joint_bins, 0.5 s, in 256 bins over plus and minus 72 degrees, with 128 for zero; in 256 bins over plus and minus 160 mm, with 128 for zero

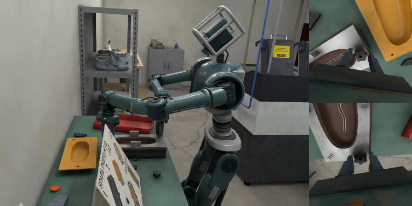R joints 73 11 -91 111 -107 92 83, 315 30 99, 0 0 -100, 29 -96 0, 47. L joints 77 17 -83 60 -103 86 -82, 580 111 98, 1 0 -100, 82 -57 1, 47. Torso joints 478. Base. Camera 379 1345 697, -2 -95 -31, -100 0 6

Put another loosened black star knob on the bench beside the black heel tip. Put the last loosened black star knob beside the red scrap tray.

118 127 137 127 121 138 225 108 130 128 123 128 133 125 27 108 128 128 128 128
